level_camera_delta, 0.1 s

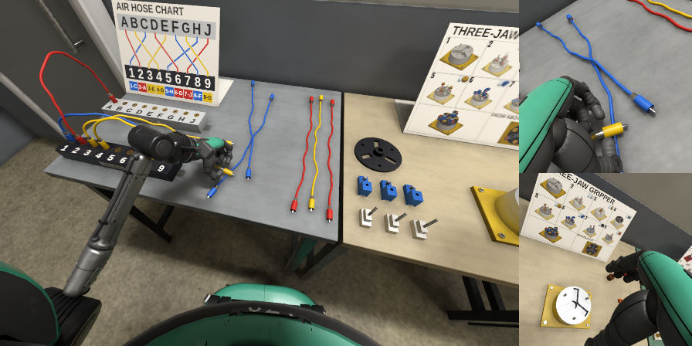R 519 51 127, 0 100 1, 58 -1 82, 96, tips 15 -12 123, 21 106 124, 4 106 125, -13 107 122, -28 104 102. L -100 445 324, 24 96 -10, -37 0 -93, 13, tips 17 -27 106, 17 -67 108, 6 -43 74, -10 -41 66, -22 -40 59. Base. Head 5 48. Camera 473, -1 82 57, 100 1 0

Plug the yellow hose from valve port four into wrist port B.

R500500500 L502518503502498504500i500499500m500500500r500500500l500500500 B500500500 E500500
